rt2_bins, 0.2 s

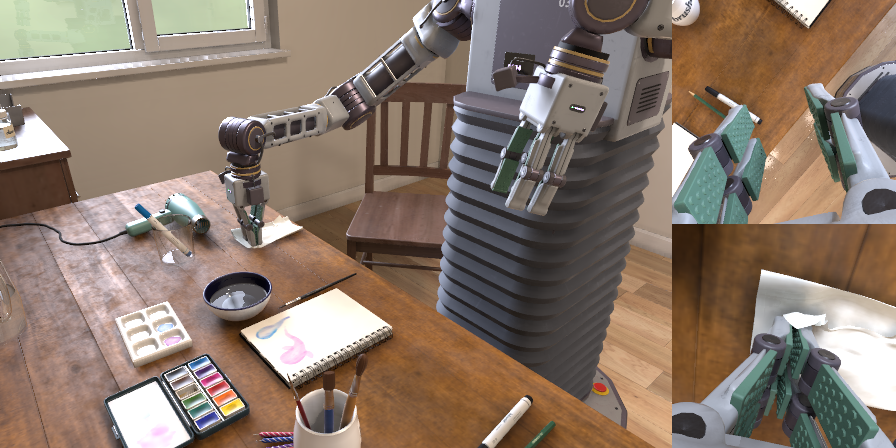R 572 -363 19, 1 0 -100, -100 7 -1, 2. L 471 222 289, 21 -15 -97, -57 -82 0, 45. Camera 1019 552 535, -54 -72 -44, -80 61 -2

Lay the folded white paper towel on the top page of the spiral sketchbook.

0 128 128 128 128 128 128 255 128 128 128 128 128 128 153
